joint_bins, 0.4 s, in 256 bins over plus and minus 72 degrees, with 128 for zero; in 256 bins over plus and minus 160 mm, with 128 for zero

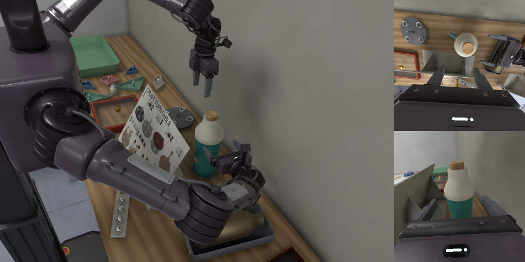R joints 70 49 -109 77 12 53 67, 553 -93 994, 9 98 -17, 100 -9 0, 110. L joints 129 8 -121 82 -71 41 -19, 524 32 1173, 0 -1 -100, 1 -100 1, 68. Torso joints 811. Base. Camera 81 -700 1697, 40 66 -64, 89 -46 8

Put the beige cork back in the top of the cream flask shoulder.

132 134 128 132 126 130 128 255 129 129 128 130 128 129 128 158 128 128 128 128
